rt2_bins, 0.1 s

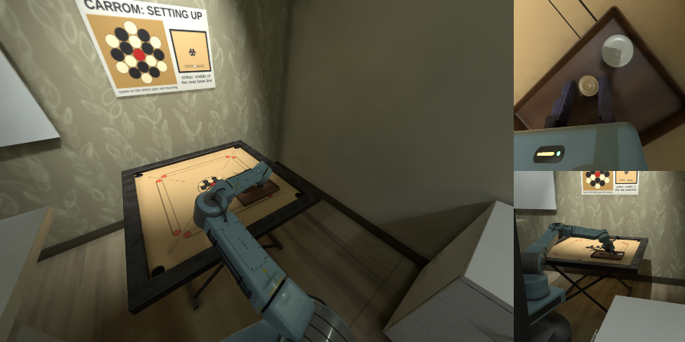R 737 -140 522, 58 -18 -80, -29 -96 0, 37. Base. Camera 22 152 1128, 77 -30 -56, -36 -93 0

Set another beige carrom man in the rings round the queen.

0 128 128 128 128 128 128 160 128 128 128
